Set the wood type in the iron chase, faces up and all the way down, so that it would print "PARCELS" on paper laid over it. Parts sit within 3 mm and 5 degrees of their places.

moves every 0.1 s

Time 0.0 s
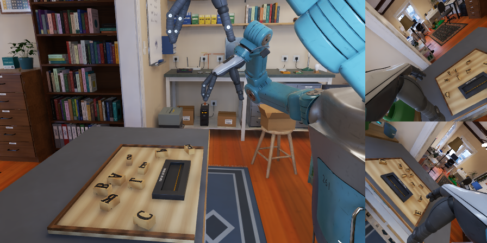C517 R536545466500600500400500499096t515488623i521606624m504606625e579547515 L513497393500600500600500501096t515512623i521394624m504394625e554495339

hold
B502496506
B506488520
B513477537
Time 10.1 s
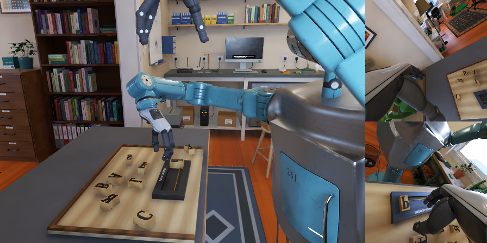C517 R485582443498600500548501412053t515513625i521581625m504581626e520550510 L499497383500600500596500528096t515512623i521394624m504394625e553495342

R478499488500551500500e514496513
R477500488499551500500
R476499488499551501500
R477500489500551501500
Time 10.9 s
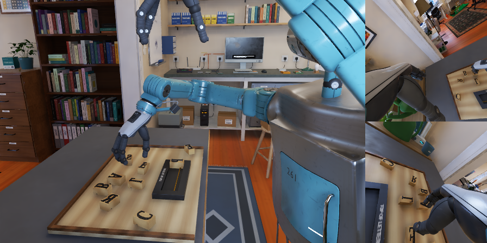C517 R465583434501600501417501444053t515512625i521581625m504581626e520548510 L500497383500600500596500528096t515512623i521394624m504394625e553495342

R476503487500551501500e470493465
R477503488500547502500
R481504490500542502500
R486505492501534501500
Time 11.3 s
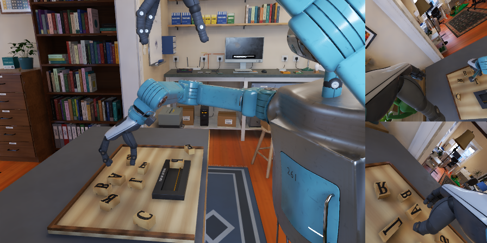C517 R456584429501600499400501509053t515512625i521581625m504581626e508546495 L499497383500600500596500528096t515512623i521394624m504394625e553495342

R490505494501524500500
R494504497501513500500
hold
hold
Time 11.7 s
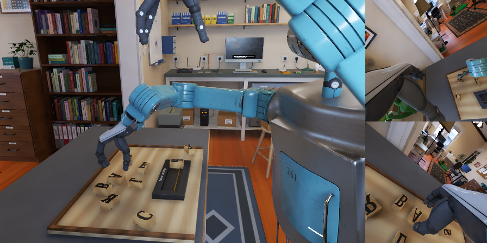C517 R453585427501600500405501532053t515512625i521581625m504581626e504547487 L499497383500600500596500528096t515512623i521394624m504394625e553495342

hold
R500510499
R500520499
R500522499
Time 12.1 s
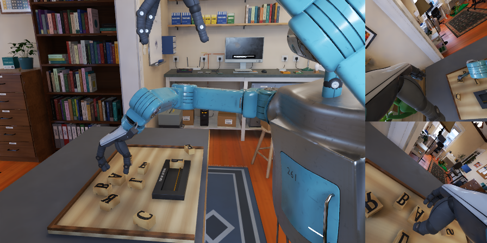C517 R453589427501600500405500532053t515512625i521581625m504581626e504548487 L500497383500600500596500528096t515512623i521394624m504394625e553495342

R500516499e501504501
R501509499e500500501
hold
hold
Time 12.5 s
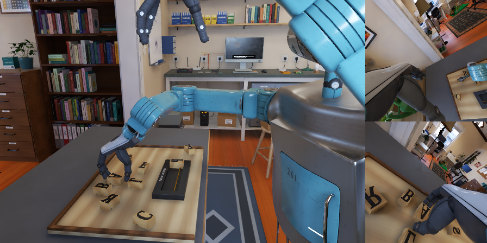C517 R453594427501600500405500532053t515512625i521581625m504581626e504550487 L499497383500600500596500528096t515512623i521394624m504394625e553495342

hold
hold
hold
Rt500507500i501494501m501494500
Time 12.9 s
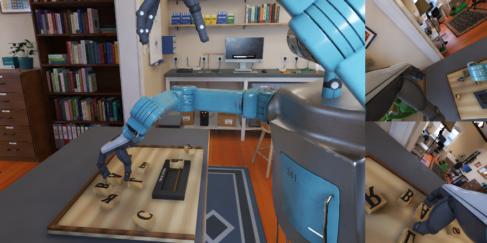C517 R453594427500600500405500532053t515512625i521581625m504581626e504549487 L500497383500600500596500528096t515512623i521394624m504394625e553495342

R499501500t500511500i501489501m501489500
Rt500505499i500497499m500498499
Rt500500499i500497499m500499499
R500500500t500508499i500494499m500497499
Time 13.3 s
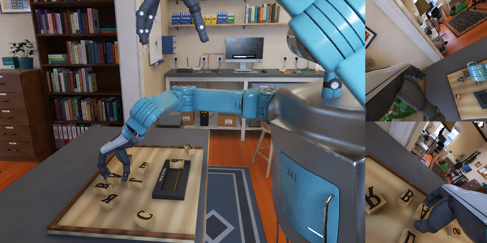C517 R453594427500600500405500532043t515517624i521575625m504576625e504550487 L499497383500600500596500528096t515512623i521394624m504394625e553495342

R500498500t501515498i500489499m500494499
R500492500t501520497i499487498m500493499
R501486500500498500500t501519496
R504481501500490500500t501519496i499487497m500493498
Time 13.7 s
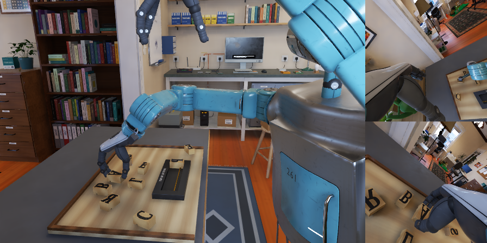C517 R453592427500600500405500531040t515519624i521573626m504574625e504548487 L499497383500600500596500528096t515512623i521394624m504394625e553495342

R509479504500479500500
R515481506500467499500
R520486507500458498500
R521490507500454498500e525498535
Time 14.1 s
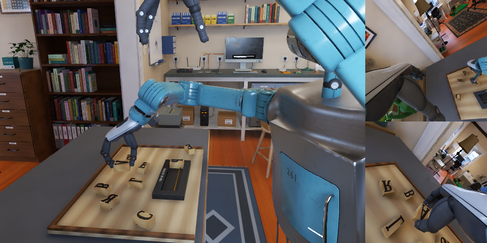C517 R459583429501600501401502487040t515519624i521573625m504574625e511547499 L500497383500600500596500528096t515512623i521394624m504394625e553495342

R521493507500453498500e524499530
R521495506500453498500e520501523
R521497506501453498500e515502516
R520497507501452498500
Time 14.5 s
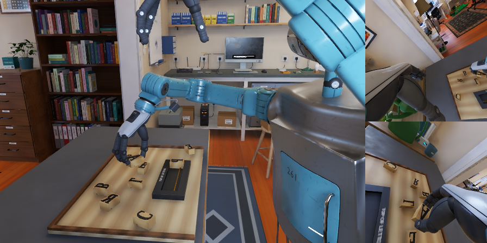C517 R468581432502600504431504428040t515519624i521573625m504574625e519547509 L499497383500600500596500528096t515512623i521394624m504394625e553494342

R521497508501452498500
R521498507501453498500
R521499507501453499500
R522500507502452499500
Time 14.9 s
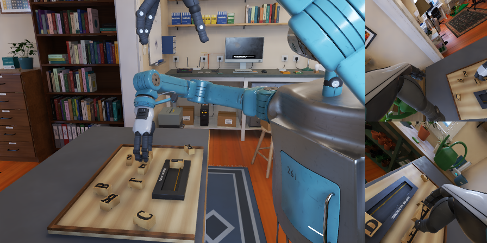C517 R476580435499600506492506400039t515519624i521573625m504574625e519548509 L499497383500600500596500528096t515512623i521394624m504394625e553494342

R523501507502452499500
R522502507502452499500e487500487
R522503507502452500500e487499486
R522503507502452500500e488501485
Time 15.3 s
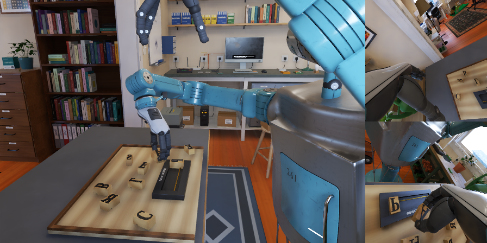C517 R485580438494600506558509419039t515519624i521573625m504574625e515549504 L499497383500600500596500528096t515512623i521394624m504394625e553495342

R522504508502453500500e490501486
R521506508502457500500
R518508506502462501500
R513509505501470501500e495500494
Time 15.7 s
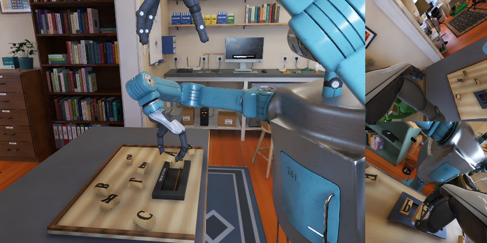C517 R494583441489599503594511468039t515519624i521573625m504574625e511550500 L499497383500600500596500528096t515512623i521394624m504394625e553494342

R509509504501479500500e498496497
R505506502501489500500e499496499
hold
hold
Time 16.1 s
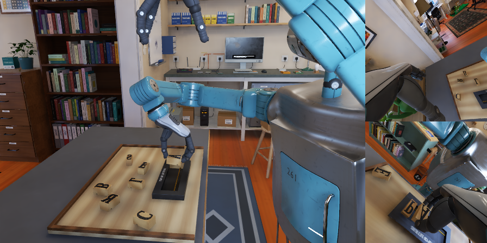C517 R496585442488599501599512488039t515519624i521573625m504574625e511549499 L500497383500600500596500528096t515512623i521394624m504394625e553495342

hold
R501505501501501499500
R501510501
R501513501
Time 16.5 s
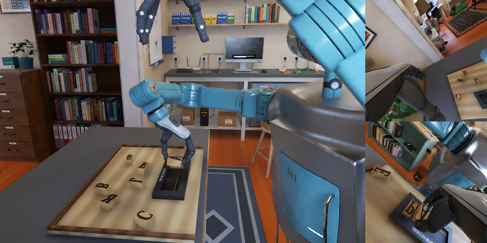C517 R497587442489599502599511487039t515519624i521573625m504574625e511550499 L500497383500600500596500528096t515512623i521394624m504394625e553495342

R501511501
R502507502500500499500
R503503502500500498500
R501502502499500495500
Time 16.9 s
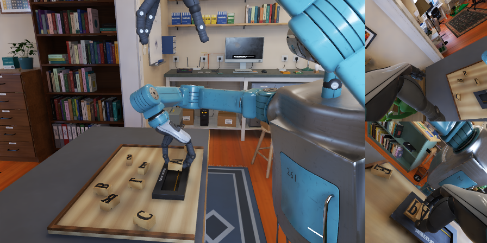C517 R497590443491600502599510487039t515519624i521573625m504574625e511551500 L499497383500600500596500528096t515512623i521394624m504394625e553495342

R499503501499500493500
R498505501499500493500
R498505500
R499503500500500498500
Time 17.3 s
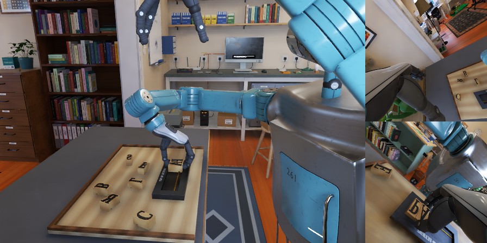C517 R497592443499600501599501487039t515519624i521573625m504574625e511553499 L499497383500600500596500528096t515512623i521394624m504394625e553495342

hold
hold
Rt502515498i500491499m500495499
R500501500t501505500i500497500m500498500
Rt500499500i500501500m500501500
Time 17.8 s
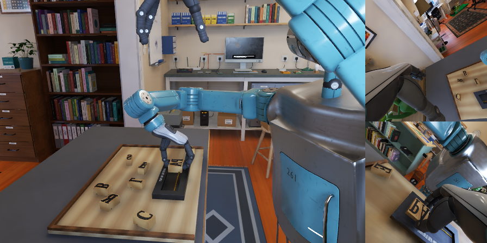C517 R497592443500600501599500487040t515518625i521573626m504574625e510553499 L500497383500600500596500528096t515512623i521394624m504394625e553495342

Rt500499500m500501500
R500500501t500499500i500502500m500502500
R500498500t500498500i500503500m500503500
R500491500t500495500i500507500m500506500
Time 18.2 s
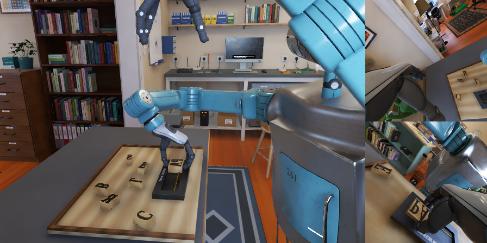C517 R497592443500600501599500487046t515515625i521576626m504577625e510553499 L499497383500600500596500528096t515512623i521394624m504394625e553495342

R498484498500502500500t500494500i500508500m500507500
R492482491500510500500
R484484483500521500500
R476488473500533500500e495492492
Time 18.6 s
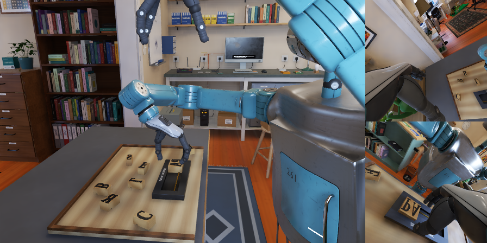C517 R492585438500600501594500467058t514510625i521583626m504583625e509550497 L499497383500600500596500528096t515512623i521394624m504394625e553495342

R470492466500541500500t501500500e495492492
R467494463500545501500
R466495464499546501500
R467497464499546501500
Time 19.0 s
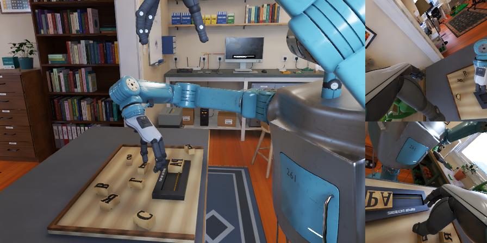C517 R479582423501600501555501416058t515510625i521583626m504583625e507548493 L499497383500600500596500528096t515512623i521394624m504394625e553495342

R467500464499546501500e498495495
R467503463499546501500
R467505463499546501500
R469505465499542501500
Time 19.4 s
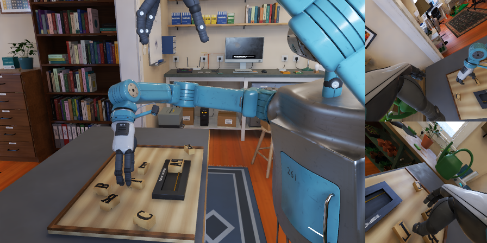C517 R465583408501600501492501400058t515510625i521583626m504583625e505546489 L500497383500600500596500528096t515512623i521394624m504394625e553495342

R472504469499537502500
R478504476500530502500e494490485
R484504483500521501500
R491503491499511501500
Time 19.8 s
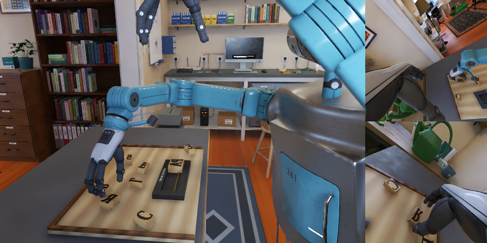C517 R456585398501600500456501410058t515510625i521583626m504583625e502543482 L499497383500600500596500528096t515512623i521394624m504394625e553495342

R497502497499504501500
hold
hold
R500511501
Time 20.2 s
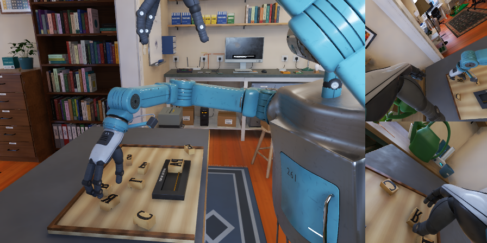C517 R456585398500600500454500411058t515510625i521583626m504583625e502543482 L500497383500600500596500528096t515512623i521394624m504394625e553495342

R501521501
R501522501501500500500
R500516500
R500509499
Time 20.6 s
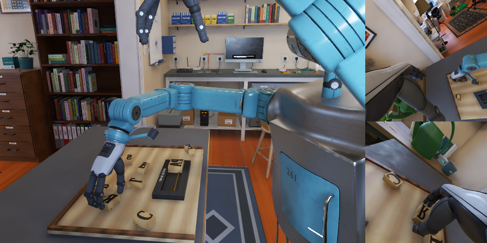C517 R456593398500600501454501411058t515510625i521583626m504583625e502547482 L499497383500600500596500528096t515512623i521394624m504394625e553495342

hold
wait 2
Rt500505500i500495500m500494500
R500501500t500511500i500489500m500489500
Rt500511500i500488500m500488500
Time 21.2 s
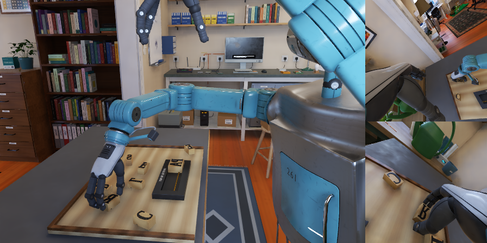C517 R456594398500600501454500411048t515515625i521578626m504577625e502547482 L499497383500600500596500528096t515512623i521394624m504394625e553495342

R500501501t500505500i500495500m500495500
R500500501t500502499i500498499m500500499
R500499501t500510498i500494499m500498499
R500493500t501517497i500490498m501495499
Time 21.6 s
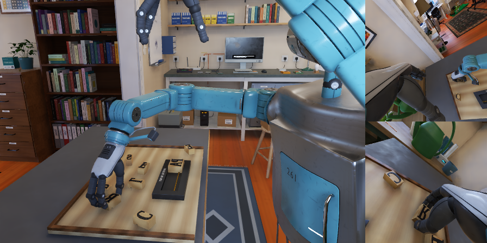C517 R456594399500600501454501411042t515518624i521574625m504574625e502547483 L499497383500600500596500528096t515512623i521394624m504394625e553495342

R501485500500499500500t501519496i500488497m501494498
R506478504500492500500t502519496i500487497m500492498
R511475510501482500500
R521478519502469499500e505495510
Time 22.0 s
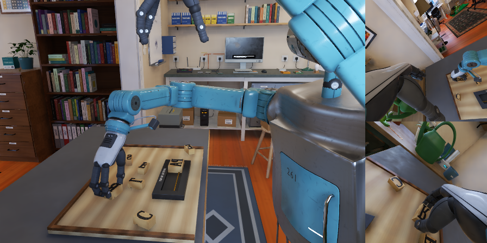C517 R459586401500600501465501406040t515519624i522573625m504573625e502545484 L499497383500600500596500528096t515512623i521394624m504394625e553495342

R530484526502459499500e505498511
R535488531503454499500e505501511
R536492532503452500500e503502507
R535494531503452500500e502502504
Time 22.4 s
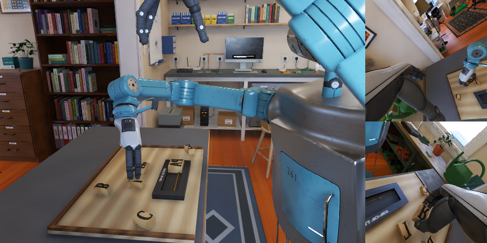C517 R470581411498600504519504402040t516519624i522573625m504573625e505545489 L499497383500600500596500528096t515512623i521394624m504394625e553495342

R535497531503452500500e501501502
R535501532503452501500e501502503
R534504531503452501500e502503505
R531507529503456501500e502503505
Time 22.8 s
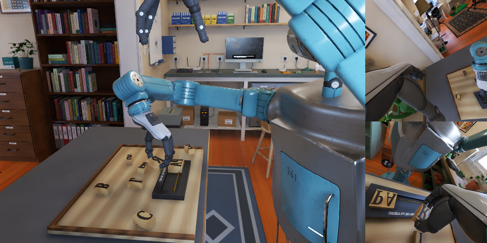C517 R486580425492600504582509444040t516519624i522573625m504573625e506546491 L499497383500600500596500528096t515512623i521394624m504394625e553495342

R527509527502461501500e503504507
R521511521502470501500e504505507
R514513514501480501500
R507509507501490500500
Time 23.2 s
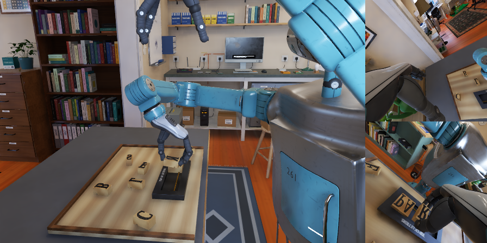C517 R495584434488599501598512485040t516519624i522573625m504573625e507547494 L500497383500600500596500528096t515512623i521394624m504394625e553494342

hold
hold
hold
R501505499500498500500
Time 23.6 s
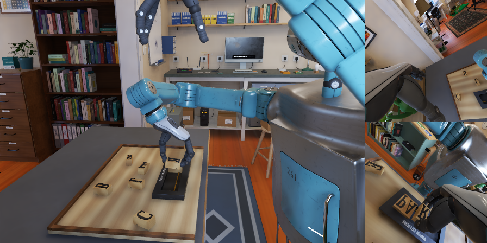C517 R496585435489599502599511488040t516519624i522573625m504573625e507548494 L499497383500600500596500528096t515512623i521394624m504394625e553495342

R501510499499496499500
R500512500
R500511502
R501507503
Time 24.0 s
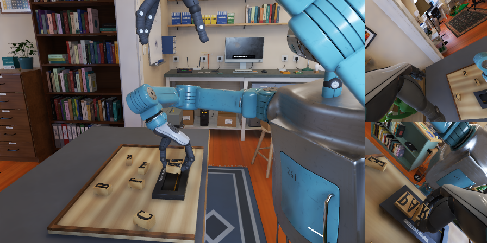C517 R496590435490599500599510491040t516519624i522573625m504573625e507550494 L499497383500600500596500528096t515512623i521394624m504394625e553495342

R502504503500500498500
R501503502499500495500
R499504502499500493500
R498504501499500494500
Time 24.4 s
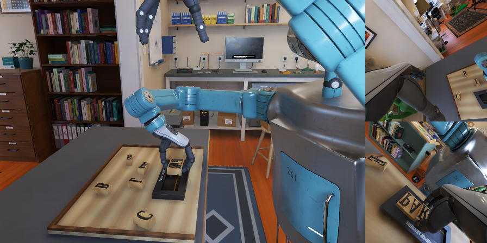C517 R497591435494600499599506491040t515518624i522573625m504573625e508551494 L500497383500600500596500528096t515512623i521394624m504394625e553495342

R498504501500500496500
hold
hold
hold
Rt501510498i499494499m500497499
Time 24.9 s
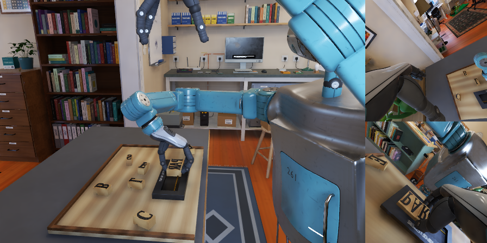C517 R496592436499600499600501491040t515518624i521573625m504573625e507552493 L499497383500600500596500528096t515512623i521394624m504394625e553495342

Rt501500500i500500501m500499500
Rt500499500i500501500m500501500
Rt500499500i501501500m500502500
Rt500499500i500502500m500502500
Rt500498500i500503500m500503500
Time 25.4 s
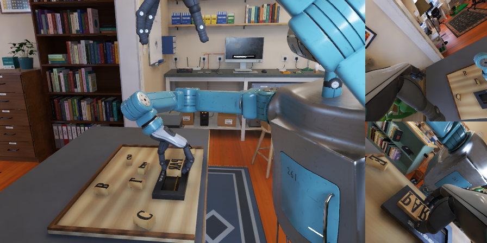C517 R496592436499600499600501491044t515516624i522575625m504575625e507552493 L499497383500600500596500528096t515512623i521394624m504394625e553495342

Rt500493500i500509500m500508500
Rt500494500i500510500
Rt500496500i500505500
Rt500499500
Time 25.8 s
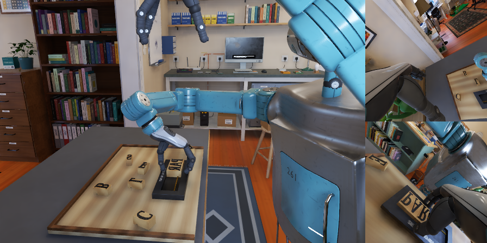C517 R496592436499600499600501491059t515510624i521584626m503583625e507552493 L499497383500600500596500528096t515512623i521394624m504394625e553495342

hold
Rm501500500
R500499500
R500498499
R499494499
R500488500
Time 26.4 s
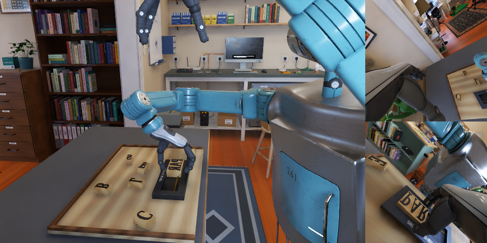C517 R496591436499600499600501491058t515510624i521584626m504583625e507552493 L499497383500600500596500528096t515512623i521394624m504394625e553495342

R499483496500508499500
R497483488500522500500e502491504
R494487481500536500500e505491509
R493491477500544500500e508494513
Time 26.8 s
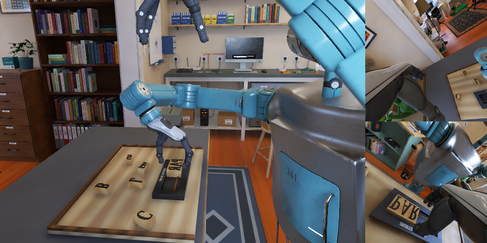C517 R495585432499600499595501470058t515510624i521584626m504583625e508549495 L499497383500600500596500528096t515512623i521394624m504394625e553495342

R493493475500548500500e509497515
R493495474500549500500e510497516
R492497473499550500500e510496515
R492498473499550500500e510494512
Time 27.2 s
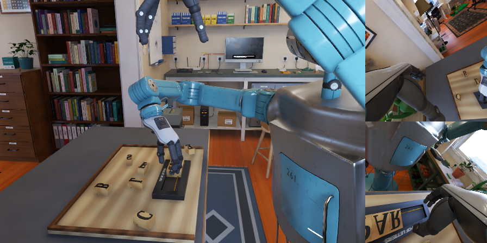C517 R492582420499600501547501412058t515510624i521584626m504583625e511547500 L499497383500600500596500528096t515512623i521394624m504394625e553495342

R492499473499550500500e507493508
R492500473499549501500e502491502
R492501474499549501500e497490495
R493500474499548501500e492488487
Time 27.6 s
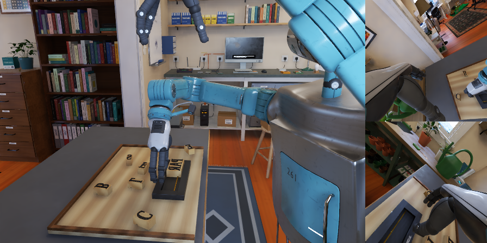C517 R488582410500600502477502403058t515510624i521584626m504583625e512543501 L499497383500600500596500528096t515512623i521394624m504394625e553495342

R494499474499548501500e486486476
R492500472499548501500e480486463
R490501471499549501500e477486451
R490501472499550501500e478486441
